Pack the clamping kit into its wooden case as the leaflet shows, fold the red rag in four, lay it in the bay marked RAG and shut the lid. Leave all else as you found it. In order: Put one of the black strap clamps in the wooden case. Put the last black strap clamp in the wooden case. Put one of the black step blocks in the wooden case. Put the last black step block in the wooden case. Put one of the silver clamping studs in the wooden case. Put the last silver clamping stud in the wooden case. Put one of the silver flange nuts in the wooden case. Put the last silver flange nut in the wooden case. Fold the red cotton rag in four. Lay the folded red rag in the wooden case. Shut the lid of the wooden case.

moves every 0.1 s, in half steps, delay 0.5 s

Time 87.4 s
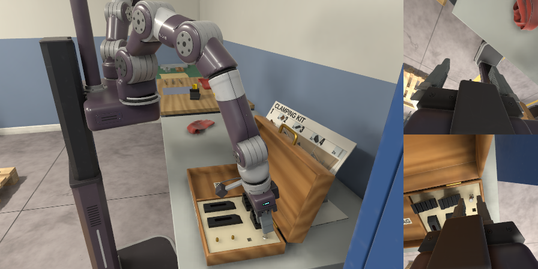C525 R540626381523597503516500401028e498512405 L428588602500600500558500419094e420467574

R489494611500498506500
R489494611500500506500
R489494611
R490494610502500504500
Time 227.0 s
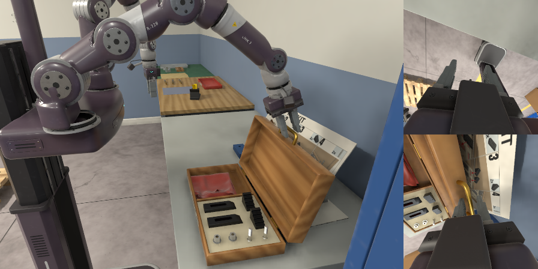C525 R567583427537593506592463515024e488496411 L440587552500600500532500405065e422471521

R497498497500500500496
hold
R499498499500500500497
hold
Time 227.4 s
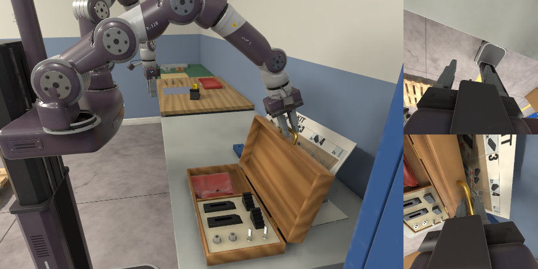C525 R567583427537593506592463515016e488496411 L440587552500600500532500405065e422471521

R501498499500500500497
hold
hold
hold
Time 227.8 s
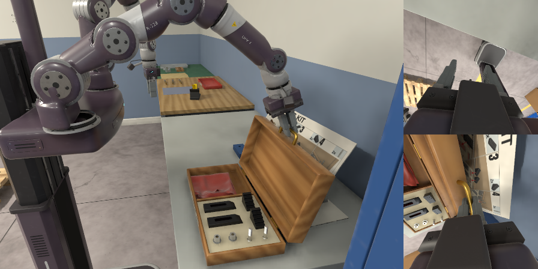C525 R567583427537593506592463515010e488496411 L440587552500600500532500405065e422471521

R459486492499498507500
R417476484497498516500
R392478483497498521506
R386486480494498524500
R386496480496500526500
R392506483496500526500
